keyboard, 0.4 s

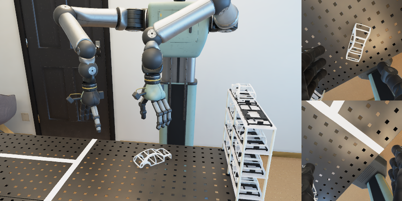R -254 455 1019, 0 100 0, -52 0 86, 126, tips 0 -76 145, 23 74 147, 0 74 147, -23 74 147. L 7 392 903, 1 100 0, -67 1 74, 89, tips 0 54 145, 23 -53 147, 0 -52 147, -23 -52 146. Camera 594, 0 33 94, 100 0 0

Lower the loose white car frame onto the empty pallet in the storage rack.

R> w1 L> a22 f78 w15 e8
